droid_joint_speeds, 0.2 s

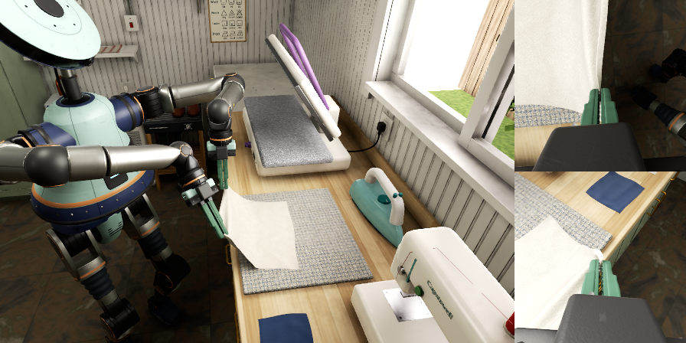R joints 111 0 -111 87 -110 75 -75, 550 27 1023, 66 -10 -75, -20 -98 -5, 3. L joints 100 54 -88 115 96 -84 16, 422 182 1023, 16 -17 -97, -72 -70 0, 2. Torso joints 349. Camera 988 -422 1662, -48 66 -58, 80 59 1

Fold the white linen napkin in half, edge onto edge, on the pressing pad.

[-0.15, 0.16, 0.14, -0.10, -0.14, -0.38, 0.26, 0.92, 0.00, -0.03, -0.01, -0.28, -0.02, -0.10, -0.30, 1.00, 0.000]
